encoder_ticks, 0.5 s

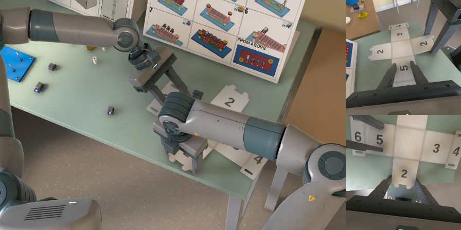R joints 94 6 -93 112 -87 86 -75, 442 79 18, 0 0 -100, 0 -100 0, 80. L joints 97 57 -108 109 124 -46 125, 562 170 19, 0 -67 -74, -100 0 0, 50. Torso joints 555. Base. Camera 53 -283 1284, 33 32 -89, 62 -79 -5
3122,2120,986,3324,1058,3024,1200,80,3148,2693,815,3291,3454,1520,3468,50,555,0,0,2048

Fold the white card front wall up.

3129,2131,1018,3279,1122,3042,1144,77,3147,2691,812,3291,3450,1520,3470,50,555,0,0,2048
